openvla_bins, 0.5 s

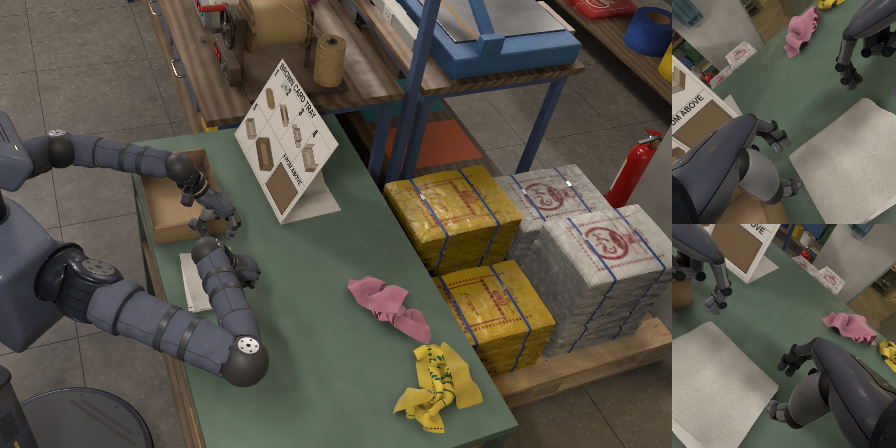R -251 145 1713, -25 62 74, 82 -27 50, 42, tips 15 18 124, 24 75 125, 6 75 125, -10 40 66, -22 39 59. L -312 25 1820, -16 78 60, -97 -2 -24, 42, tips 15 -18 124, 24 -75 125, 6 -75 126, -10 -40 65, -21 -39 60. Base. Camera 2270, 11 -69 -72

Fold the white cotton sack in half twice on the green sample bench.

130 143 152 131 131 132 112 128 128 128 128 128 128 128 128 128 128 128 128 128 128 128 140 149 146 122 138 139 111 128 128 128 128 128 128 128 128 128 128 128 128 128 128 128 128 128 128
